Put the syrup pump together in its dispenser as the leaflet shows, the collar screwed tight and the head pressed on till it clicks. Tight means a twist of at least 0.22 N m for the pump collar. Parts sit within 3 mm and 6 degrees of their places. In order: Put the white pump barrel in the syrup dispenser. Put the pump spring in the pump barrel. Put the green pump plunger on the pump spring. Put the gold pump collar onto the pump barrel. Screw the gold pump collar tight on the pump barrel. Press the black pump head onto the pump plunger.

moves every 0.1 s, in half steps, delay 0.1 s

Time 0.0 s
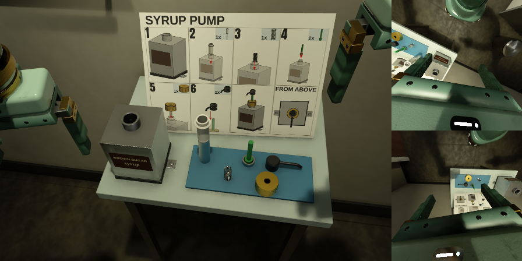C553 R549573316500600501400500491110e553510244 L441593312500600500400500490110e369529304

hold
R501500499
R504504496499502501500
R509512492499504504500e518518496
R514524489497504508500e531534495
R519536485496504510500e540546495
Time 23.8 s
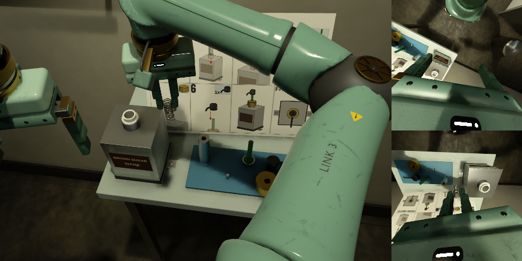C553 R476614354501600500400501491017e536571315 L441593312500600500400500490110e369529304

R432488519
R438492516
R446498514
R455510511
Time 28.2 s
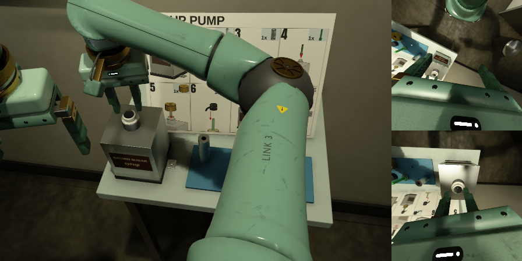C553 R461623359500600501400500491032e522577321 L441592312500600500400500490110e369529304

R571502495
R582508495
R585510495
R583510497
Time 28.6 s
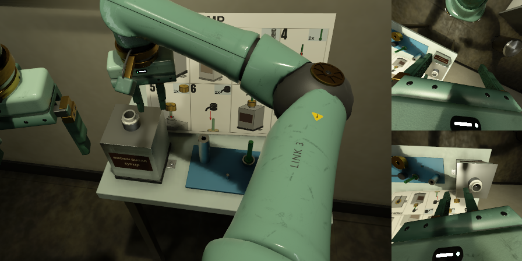C553 R475624358500600501400500491032e535578315 L441593312500600500400500490110e369529304

R583512497
R585512495e554512461
R586512494e551512458
R588512492
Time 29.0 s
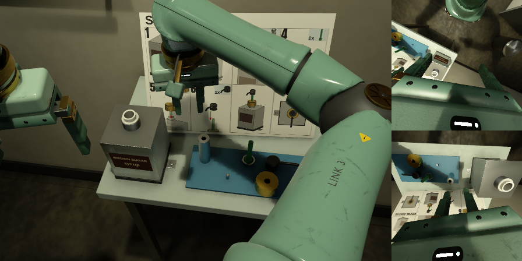C553 R493626357500600501400500491032e547580306 L441592312500600500400500490110e369529304

R586514491
R584520491
R575534494
R565550498
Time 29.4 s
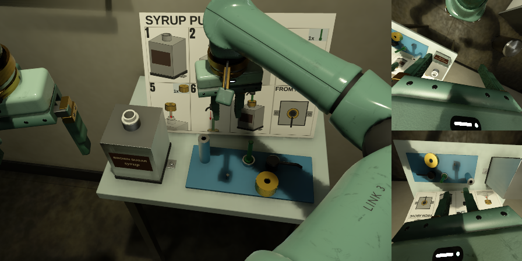C553 R513632356500600501400500491032e556581297 L441592312500600500400500490110e369529304

R547564496
R531572498
R514570497
R506564497
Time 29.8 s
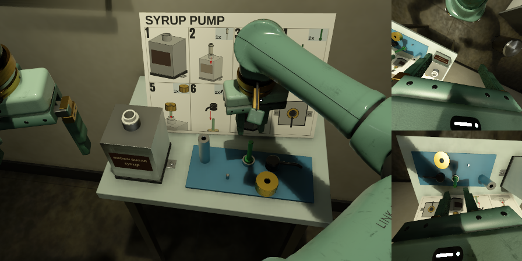C553 R521646355500600500400500491032e558587293 L441592312500600500400500490110e369529304

R500552500
R499542501
R497528500
R499518499
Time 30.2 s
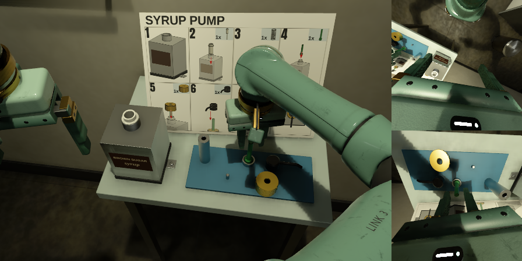C553 R521655355500600500400500491032e557591293 L441592312500600500400500490110e369529304

hold
hold
hold
R500498500500500500493
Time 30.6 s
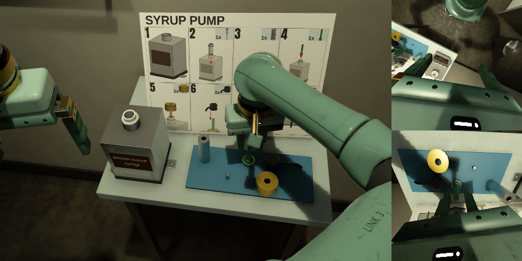C553 R521657355500600501400500491032e556591293 L441592312500600500400500490110e369529304

hold
R500498500500500500494
hold
R500500500500500500493
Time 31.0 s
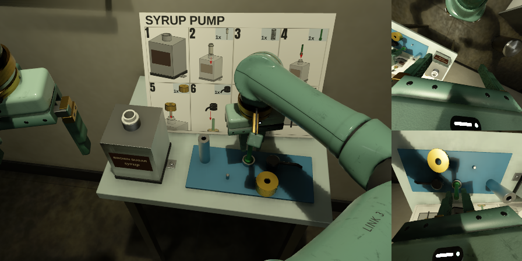C553 R521657355500600500400500491022e556591293 L441593312500600500400500490110e369529304

hold
R499500499500500500494
hold
R499498499500500500497
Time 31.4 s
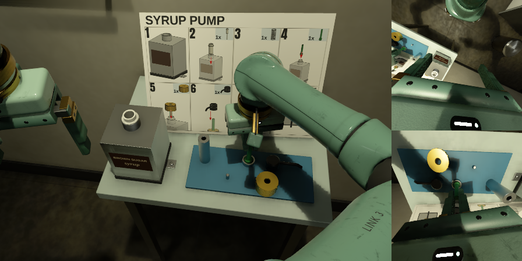C553 R521657355500600500400500491010e556591293 L441592312500600500400500490110e369529304

hold
R500498500500500500497
R501498499500500500497
R501500499500500500497
R499500499500500500497
R499498499500500500497
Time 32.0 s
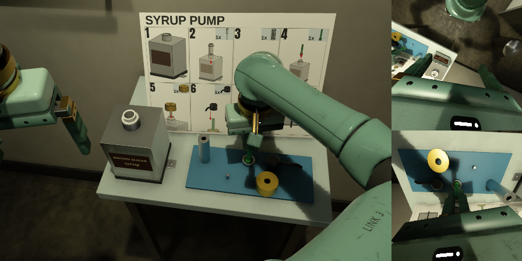C553 R521657355500600500400500491010e556591293 L441592312500600500400500490110e369529304

R500496500500500500497
R500492500500500500497
R500484500500500500497
R500476500501500499497
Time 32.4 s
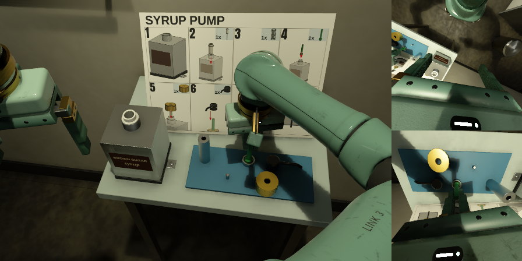C553 R521656355500600500400500491010e556590293 L441593312500600500400500490110e369529304

R500468500500500500497
R500460500500500500497
R500452500500500500497
R499444499500500500497
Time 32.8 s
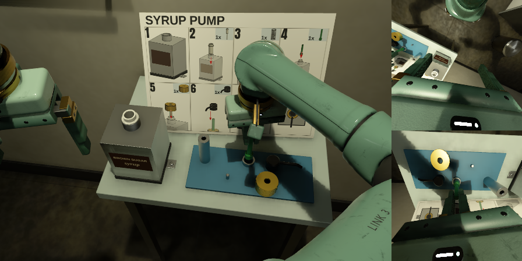C553 R521647356500600501400501491010e558587293 L441593312500600500400500490110e369529304

R494436497500500500497
R489426500500500500497
R479422501500500500497
R470428501500500500497
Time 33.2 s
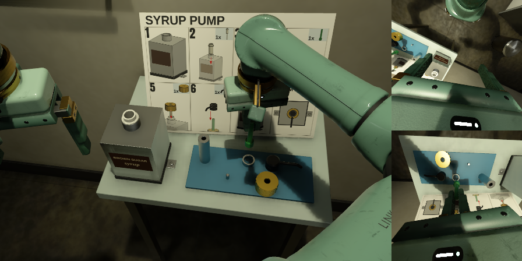C553 R519634356500600501400501491010e558581295 L441592312500600500400500490110e369529304

R459436501499500501497
R449442502497500500497
R441450502499500499497
R433454504500500500497
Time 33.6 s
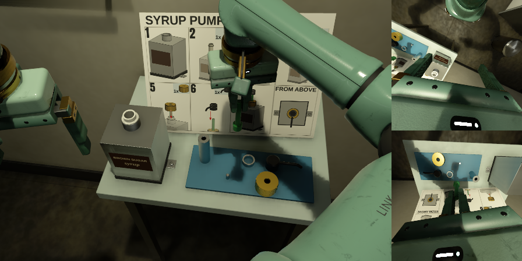C553 R508619356501600501400501491010e554575301 L441593312500600500400500490110e369529304

R431458501500500500497
R429464499500500500497
R426468502500500500497
R428470503500500500497
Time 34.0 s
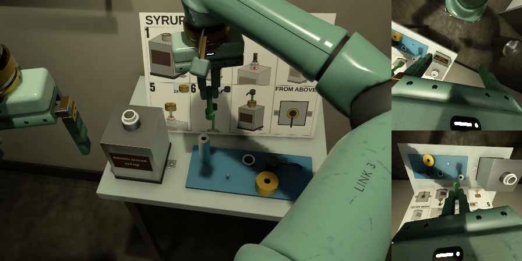C553 R495612357501600501400501491010e545570309 L441592312500600500400500490110e369529304

R426472502499500501497e450486535
R425476501500500503497
R424480502501500501497
R424486505500500500497
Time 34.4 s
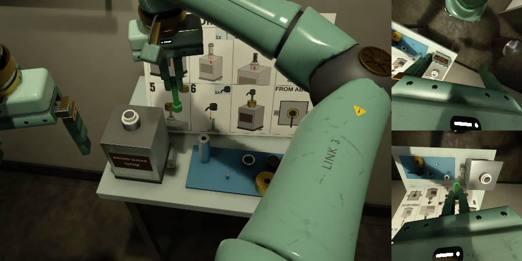C553 R479607358500600500400500491010e534567316 L441593312500600500400500490110e369529304

R426492505500500500497
R431494503501500501497
R442500501501500501497
R455510502500500500497e457512514
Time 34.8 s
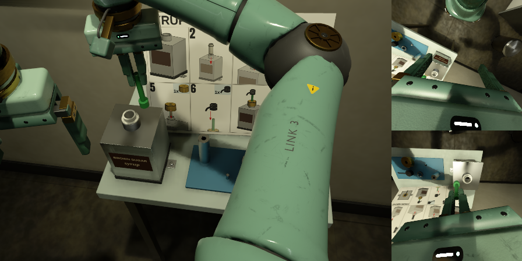C553 R463605359500600500400500491010e522565321 L441593312500600500400500490110e369529304

R469518502500500500497
R482524501
R492522500
R497516500501498501497
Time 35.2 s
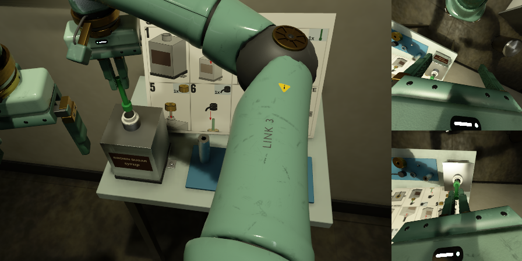C553 R457610359501600500400501492010e518568323 L441593312500600500400500490110e369529304

R500510500
hold
hold
R500498497
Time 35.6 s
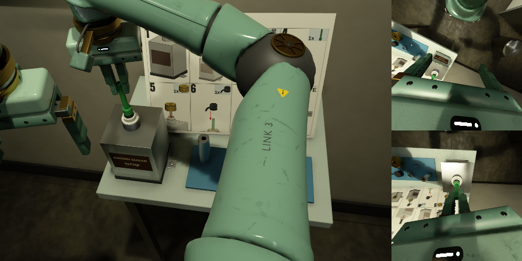C553 R457612360500600501400500491010e518570322 L441593312500600500400500490110e369529304

hold
R500500497
R499504499
R499506499
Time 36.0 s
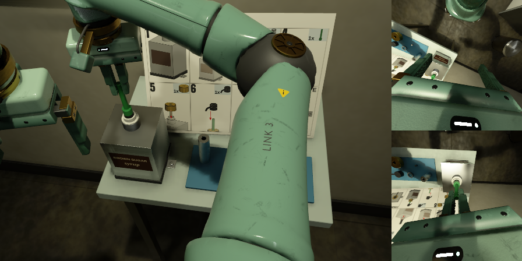C553 R457612359500600501400500491010e518570322 L441592312500600500400500490110e369529304

R500506500
R501506499
R501504499500500500497
R501504499500500500497
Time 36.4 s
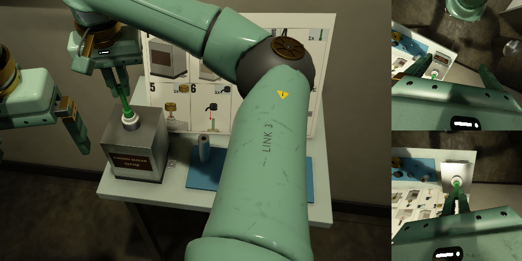C553 R457613359500600500400500491010e519571322 L441593312500600500400500490110e369529304

R500504500
R499504499501500499497
R500502497501500499497
hold
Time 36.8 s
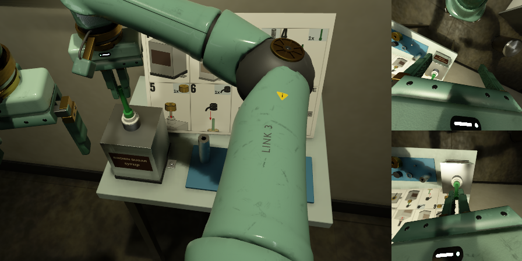C553 R457614359501600501400501491010e518571322 L441593312500600500400500490110e369529304

R501500499
hold
R499500499500500500497
R499498499500500500497
R499500499
R499502499
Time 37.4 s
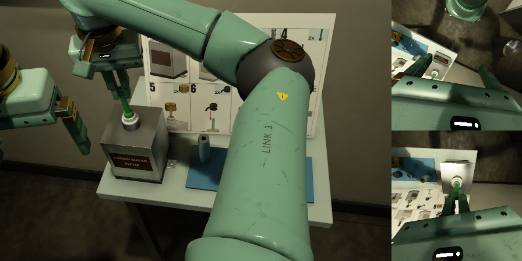C553 R457615359500600501400501491010e519572322 L441592312500600500400500490110e369529304

R499506499
R499508499
R500510500500500500497
R501510499
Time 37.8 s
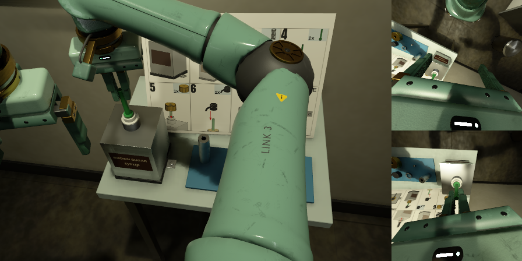C553 R457616359501600501400501491010e518573322 L441593312500600500400500490110e369529304

R501508499
R500506497
R499506499
R500506500
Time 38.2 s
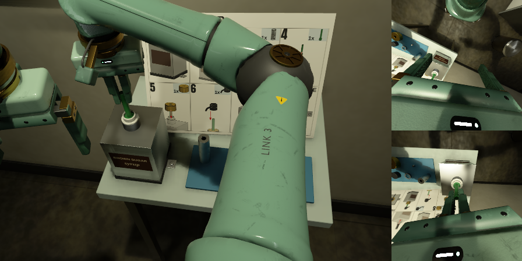C553 R457618359500600501400501491010e519574322 L441592312500600500400500490110e369529304

hold
hold
hold
R500504500500500500525
hold
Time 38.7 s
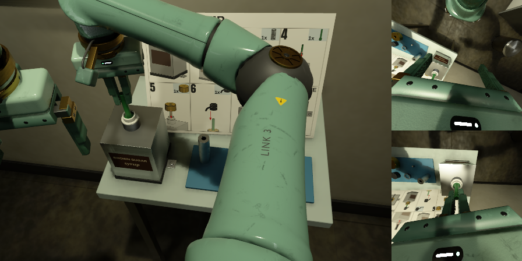C553 R457618359500600501400500491010e518574322 L441592312500600500400500490110e369529304

hold
hold
hold
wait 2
R501492499500496500500
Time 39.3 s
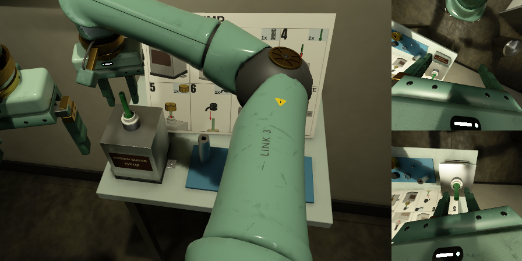C553 R457619359500600501400500491035e518574322 L441592312500600500400500490110e369529304

R501486499500492500500
R500476500500486500500
R500468500500478500500
R503456497500470500500
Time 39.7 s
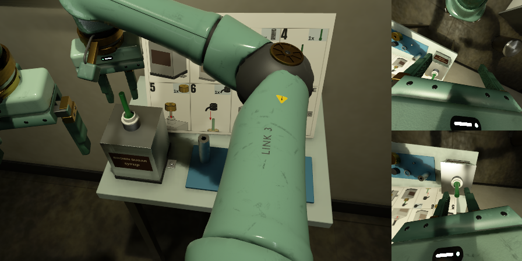C553 R457614359500600501402500480035e518572322 L441592312500600500400500490110e369529304

R509450494500464500500
R523458492500462500500
R538474488500462500505e533500490
R548494486499462499500e538516488
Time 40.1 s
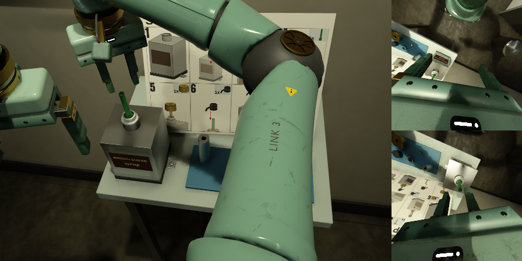C553 R462606358500600501411500454036e522569321 L441593312500600500400500490110e369529304

R551512486499464499500
R548520486500464500500
R550520485500462500505
R548520484499462499500
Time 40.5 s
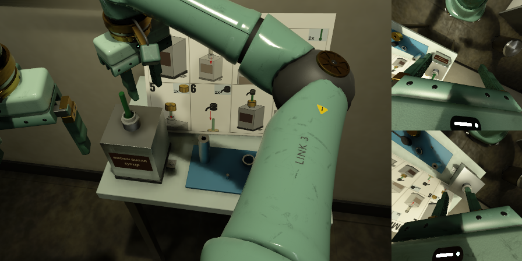C553 R474610354499600501430500429045e532574317 L441592312500600500400500490110e369530304

R550520482499462499500
R550520485500464500500
R550520485500464500505
R548518484499464499500e531530472
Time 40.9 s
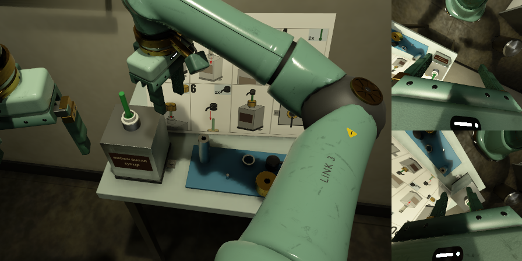C553 R483614352499600501449500414050e540580312 L441592312500600500400500490110e369530304

R550518482499462499500e537518469
R551518484500462500500e540510467
R551518484500462500506
R550518485500462500500
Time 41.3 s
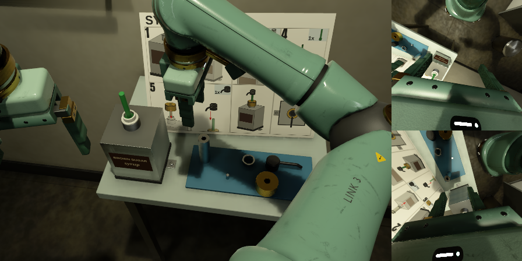C553 R494618348499600501476500403056e548584304 L441592312500600500400500490110e369529304

R548518486501464499500
R548518486500462497500
R548520486499462499505
R548520486500464500500
